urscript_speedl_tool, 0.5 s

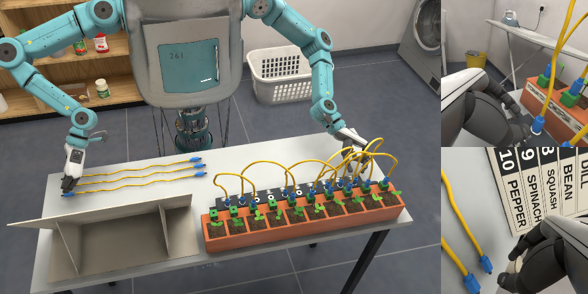R -499 934 725, -55 82 -14, 22 -3 -98, 12, tips 15 27 124, 16 66 125, 6 43 74. L 426 930 782, -6 57 -82, -100 2 9, 10, tips 15 -30 124, 15 -66 125, 7 -44 67. Base. Camera 987, -1 72 69, 100 1 0

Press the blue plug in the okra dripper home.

speedl(in_tool([0.000, 0.000, 0.000, 0.00, 0.00, 0.00]), a=5) # right
rq_move(223) # right
set_thumb([0.000, 0.000, 0.000]) # right
set_index([0.000, 0.000, 0.000]) # right
set_middle([0.000, 0.000, 0.000]) # right
speedl(in_tool([0.055, -0.066, -0.047, -0.44, -0.10, 0.33]), a=5) # left
rq_move(226) # left
set_thumb([0.000, 0.000, 0.000]) # left
set_index([0.000, 0.000, 0.000]) # left
set_middle([0.000, 0.000, 0.007]) # left
set_base([0.000, 0.000, 0.000])
